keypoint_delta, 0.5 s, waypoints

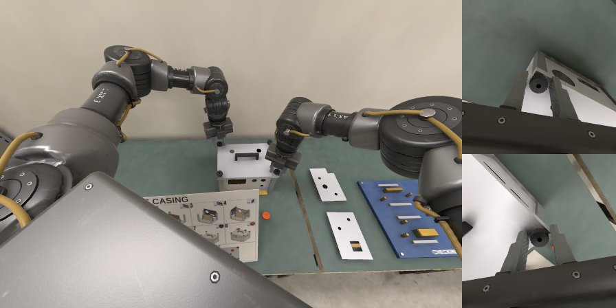R 182 578 376, 0 100 0, 89 0 -47, 32. L -51 578 523, 0 100 0, 94 0 33, 32. Base. Camera 734, 0 78 63, 100 0 0

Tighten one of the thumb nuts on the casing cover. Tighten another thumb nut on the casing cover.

R501500500494500469505500532 L501499499478501523522501479 B500500500
